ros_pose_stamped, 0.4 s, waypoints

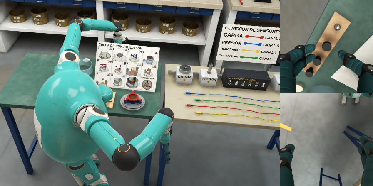R 297 -383 162, 0 0 -100, 0 100 0, 126, tips 0 -75 146, 12 74 147, -12 74 147. L 445 564 78, 0 1 -100, 0 -100 -1, 45, tips 0 32 145, 12 -30 146, -12 -31 147. Base. Camera -185 -1083 1260, 34 67 -66, 91 -42 4
right_pose: {position: {x: 0.2967, y: -0.3829, z: 0.1617}, orientation: {x: 0.001, y: -1.000, z: -0.001, w: 0.002}}
right_gripper: {position: 0.1261}
right_thumb: {thumb_x: 0.0000, thumb_y: -0.0749, thumb_z: 0.1456}
right_index: {index_x: 0.0115, index_y: 0.0737, index_z: 0.1467}
right_middle: {middle_x: -0.0115, middle_y: 0.0737, middle_z: 0.1467}
left_pose: {position: {x: 0.4455, y: 0.5639, z: 0.0780}, orientation: {x: -1.000, y: 0.001, z: 0.001, w: 0.004}}
left_gripper: {position: 0.0450}
left_thumb: {thumb_x: 0.0000, thumb_y: 0.0318, thumb_z: 0.1451}
left_index: {index_x: 0.0115, index_y: -0.0301, index_z: 0.1461}
left_middle: {middle_x: -0.0115, middle_y: -0.0305, middle_z: 0.1469}
base: {forward: 0.0000, left: 0.0000, turn_left: 0.000}

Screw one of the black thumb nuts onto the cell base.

right_index: {index_x: 0.0115, index_y: 0.0736, index_z: 0.1468}
right_middle: {middle_x: -0.0115, middle_y: 0.0736, middle_z: 0.1468}
left_pose: {position: {x: 0.4430, y: 0.5638, z: 0.0369}, orientation: {x: -1.000, y: 0.001, z: 0.002, w: 0.005}}
left_thumb: {thumb_x: 0.0000, thumb_y: 0.0320, thumb_z: 0.1452}
left_index: {index_x: 0.0115, index_y: -0.0305, index_z: 0.1461}
left_middle: {middle_x: -0.0115, middle_y: -0.0304, middle_z: 0.1470}
base: {forward: -0.0001, left: -0.0001, turn_left: 0.000}
